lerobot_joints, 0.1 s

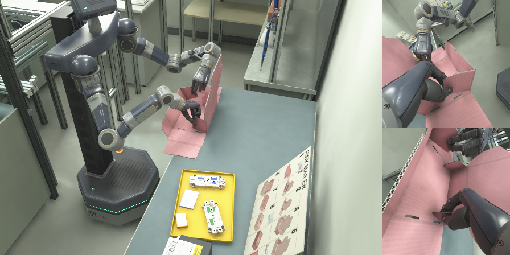R joints 40 60 -60 97 60 -73 -43, 560 -121 892, 45 -13 -88, 29 96 1, 0, tips 12 40 124, 23 51 125, 7 51 122, -10 43 56, -22 42 51. L joints 23 60 -36 70 88 -105 -52, 494 88 914, -16 -20 -97, 2 98 -21, 0, tips 18 -40 123, 25 -51 126, 7 -52 125, -10 -40 62, -21 -39 56. Torso joints 466. Base. Camera 930 -1376 1954, -23 73 -64, 95 30 0
{"right_j1.pos": 40.1, "right_j2.pos": 59.7, "right_j3.pos": -60.3, "right_j4.pos": 96.6, "right_j5.pos": 60.3, "right_j6.pos": -73.4, "right_j7.pos": -42.6, "right_grip.pos": 0, "right_thumb_x.pos": 12.0, "right_thumb_y.pos": 39.6, "right_thumb_z.pos": 123.5, "right_index_x.pos": 22.7, "right_index_y.pos": 50.8, "right_index_z.pos": 124.7, "right_middle_x.pos": 6.7, "right_middle_y.pos": 50.8, "right_middle_z.pos": 122.4, "right_ring_x.pos": -10.3, "right_ring_y.pos": 43.0, "right_ring_z.pos": 55.7, "right_little_x.pos": -21.8, "right_little_y.pos": 41.6, "right_little_z.pos": 50.7, "left_j1.pos": 23.5, "left_j2.pos": 60.4, "left_j3.pos": -36.1, "left_j4.pos": 70.5, "left_j5.pos": 88.0, "left_j6.pos": -104.7, "left_j7.pos": -51.9, "left_grip.pos": 0, "left_thumb_x.pos": 18.3, "left_thumb_y.pos": -40.2, "left_thumb_z.pos": 123.3, "left_index_x.pos": 24.8, "left_index_y.pos": -51.4, "left_index_z.pos": 126.1, "left_middle_x.pos": 6.5, "left_middle_y.pos": -51.6, "left_middle_z.pos": 124.8, "left_ring_x.pos": -9.5, "left_ring_y.pos": -40.1, "left_ring_z.pos": 61.7, "left_little_x.pos": -20.6, "left_little_y.pos": -39.4, "left_little_z.pos": 55.9, "t1.pos": 465.8, "forward.pos": 0.0, "left.pos": 0.0, "turn_left.pos": 0.0}

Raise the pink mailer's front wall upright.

{"right_j1.pos": 39.9, "right_j2.pos": 58.7, "right_j3.pos": -61.3, "right_j4.pos": 94.5, "right_j5.pos": 60.5, "right_j6.pos": -73.2, "right_j7.pos": -43.9, "right_grip.pos": 0, "right_thumb_x.pos": 21.8, "right_thumb_y.pos": 80.7, "right_thumb_z.pos": 98.5, "right_index_x.pos": 18.5, "right_index_y.pos": 30.6, "right_index_z.pos": 113.7, "right_middle_x.pos": 4.0, "right_middle_y.pos": 34.1, "right_middle_z.pos": 113.1, "right_ring_x.pos": -10.5, "right_ring_y.pos": 43.3, "right_ring_z.pos": 55.5, "right_little_x.pos": -21.4, "right_little_y.pos": 41.6, "right_little_z.pos": 50.6, "left_j1.pos": 20.2, "left_j2.pos": 62.3, "left_j3.pos": -36.7, "left_j4.pos": 61.6, "left_j5.pos": 88.7, "left_j6.pos": -105.5, "left_j7.pos": -61.4, "left_grip.pos": 0, "left_thumb_x.pos": 21.2, "left_thumb_y.pos": -79.3, "left_thumb_z.pos": 100.2, "left_index_x.pos": 15.6, "left_index_y.pos": -26.1, "left_index_z.pos": 113.0, "left_middle_x.pos": 3.9, "left_middle_y.pos": -32.8, "left_middle_z.pos": 112.5, "left_ring_x.pos": -9.5, "left_ring_y.pos": -40.1, "left_ring_z.pos": 58.7, "left_little_x.pos": -20.7, "left_little_y.pos": -39.2, "left_little_z.pos": 54.5, "t1.pos": 464.3, "forward.pos": 0.1, "left.pos": 0.0, "turn_left.pos": 0.0}
